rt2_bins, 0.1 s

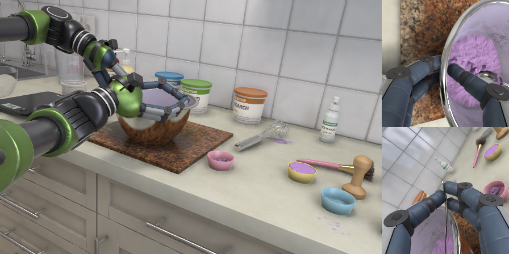R 673 -129 147, 76 -65 -7, -49 -50 -71, 0, tips 0 -7 145, 12 6 147, -12 6 145. L 747 86 106, 44 -38 -82, -10 -92 37, 0, tips 0 11 145, 12 -4 145, -12 -5 146. Camera 101 -451 318, 84 43 -33, 48 -87 10

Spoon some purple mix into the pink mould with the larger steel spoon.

0 128 128 127 128 128 128 254 128 128 128 128 128 128 128 128 128 128 128 128 128 128 128 255 128 128 128 128 128 128 128 128 128
